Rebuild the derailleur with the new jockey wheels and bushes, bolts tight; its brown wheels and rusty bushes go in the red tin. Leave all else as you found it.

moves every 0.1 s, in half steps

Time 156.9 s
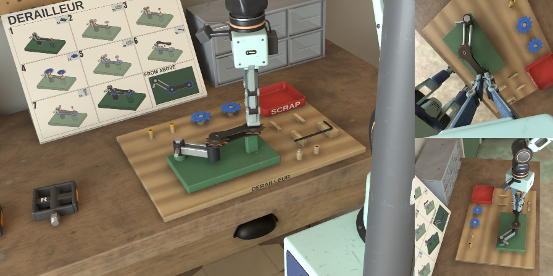C532 R510638490500600501485499599007e552516433

R500502500500382500500
R500502500500382500500
R500502500500382500500
R500502500500382500500
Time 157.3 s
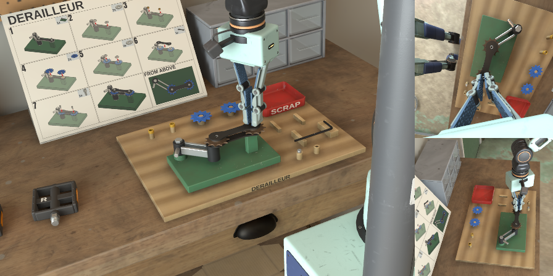C532 R510638490500600501413499550007e555516435

R500502500500390500500
R500502500500430500500
hold
hold
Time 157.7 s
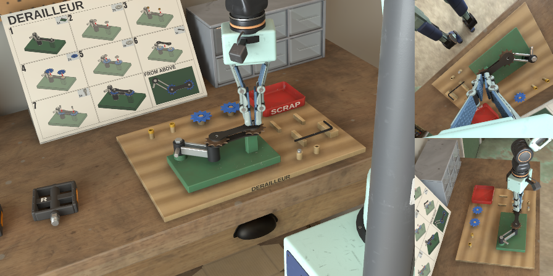C532 R510638490500600501400500499007e558517436

hold
R500502500498546501510
R500502500498594501508
R500502500500612500500
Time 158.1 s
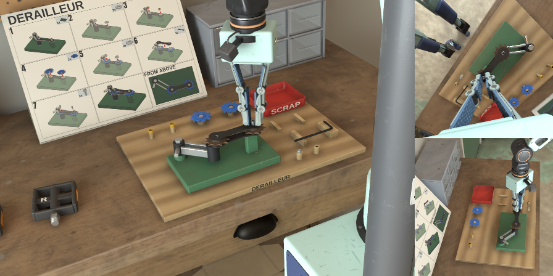C532 R510638490499600500405499533015e556517436

R500500500500612500500
R499498498500610500500
R500500500500610500500
R500500500500610500500
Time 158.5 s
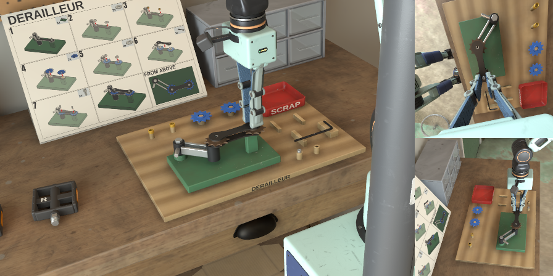C532 R510638490499600501463499593015e553516433

R500500500500610500500
R500500500500608500500
R500500500500608500500
R500500500498608501500
